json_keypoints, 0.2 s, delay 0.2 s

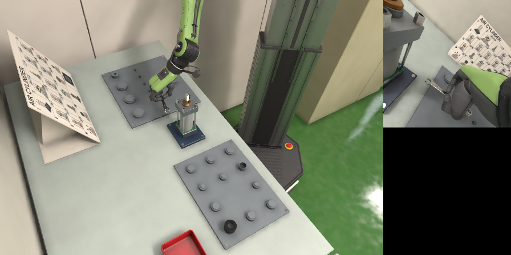R 256 -522 46, -10 -6 -99, 55 -84 -1, 0, tips 18 36 106, 19 55 108, 6 45 64, -10 42 58. Base. Camera 1076 -363 881, -64 -3 -77, -8 100 3
{"arm": {"points": [267.2, -515.1, 164.8, 250.2, -513.5, 45.6, 261.2, -530.3, 45.5], "thumb": [17.6, 35.9, 106.2], "index": [18.7, 54.7, 108.0], "middle": [6.5, 44.6, 64.0], "ring": [-9.8, 42.2, 57.7]}, "base": [0.0, 0.0, 0.000]}

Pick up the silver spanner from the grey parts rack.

{"arm": {"points": [254.9, -524.7, 142.6, 247.7, -514.9, 22.7, 258.4, -532.4, 22.4], "thumb": [17.6, 39.1, 104.8], "index": [19.4, 50.3, 105.4], "middle": [6.5, 44.7, 64.0], "ring": [-9.8, 41.4, 58.3]}}
